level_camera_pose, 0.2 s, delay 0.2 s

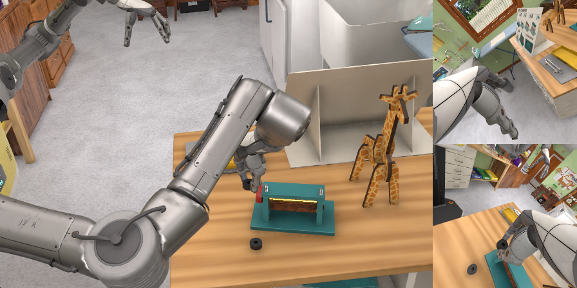R 19 611 768, -1 100 0, -45 0 89, 12, tips 15 31 134, 17 70 135, 7 48 68, -11 47 60. L -256 492 1343, 0 100 0, -98 0 -17, 104, tips 9 10 133, 25 -112 135, 6 -113 135, -11 -113 131. Camera 758, -5 55 83, 100 8 0
R505653442499600500455500589012t500500500i500500500m500500500r500500500 L436623586500600500402500483104t500500500i500500500m500500500r500500500

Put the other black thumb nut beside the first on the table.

R498654437500600500478500598000t499510498i502490498
